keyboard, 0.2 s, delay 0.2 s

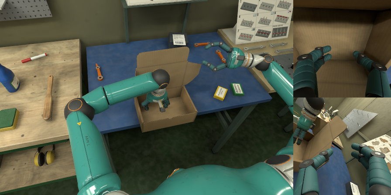R 272 496 639, -99 0 17, 10 -79 60, 45, tips 0 -31 145, 12 31 147, -12 31 146. L 58 709 514, -2 98 17, -97 3 -23, 55, tips 0 37 146, 12 -35 147, -12 -35 146. Base. Camera 1608, 2 78 63, 100 -3 0

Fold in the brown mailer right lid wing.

R> a32 s9 i1 z5 L> f14 i1
